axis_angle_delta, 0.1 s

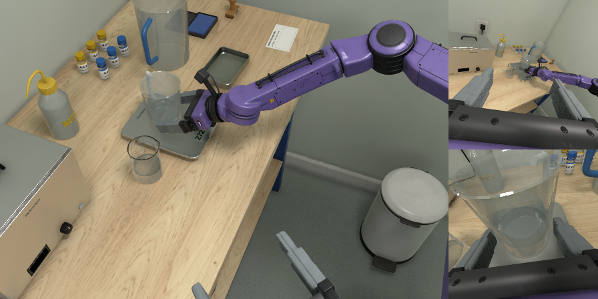R 784 -199 59, 90 6 -42, 7 -100 0, 94. L 418 269 408, 73 -65 -23, -61 -76 22, 94. Camera 365 457 851, 24 -58 -77, -92 -39 0

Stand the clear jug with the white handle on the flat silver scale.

right position: -4.3 -0.2 2.1; rotation: -0.08 0.95 0.29 0.1
left position: -0.1 0.0 0.0
